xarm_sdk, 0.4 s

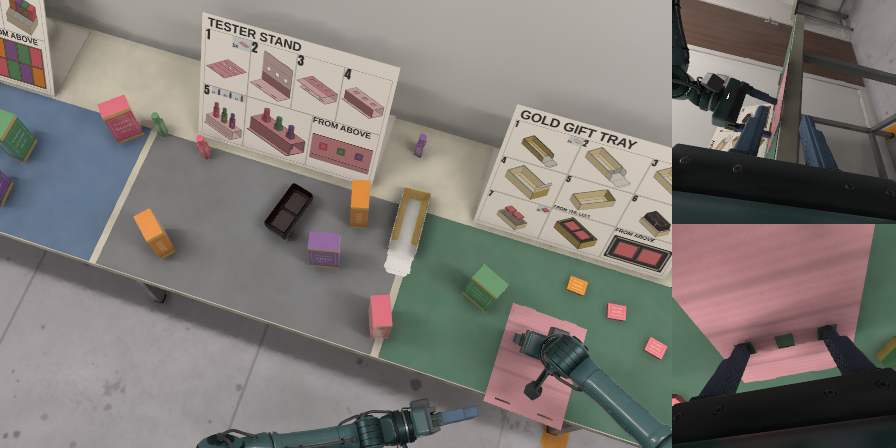R 558 -43 14, 26 2 -96, -8 100 0, 87. L 375 42 0, 60 -80 0, 0 0 -100, 39. Base. Camera 140 222 1445, 31 15 -94, 43 -90 0
right.set_servo_cartesian([558.1, -42.5, 14.4, 179.8, 15.3, -175.3])
right.set_gripper_position(672)
left.set_servo_cartesian([375.4, 42.2, -0.4, -90.1, 0.0, -142.8])
left.set_gripper_position(304)
base.move(0.0, 0.0, 0.0)

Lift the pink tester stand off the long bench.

right.set_servo_cartesian([535.7, -44.2, 14.5, 179.9, 15.1, -171.1])
left.set_servo_cartesian([375.5, 42.2, -0.5, -90.1, 0.0, -142.8])
base.move(0.0, 0.2, 0.0)
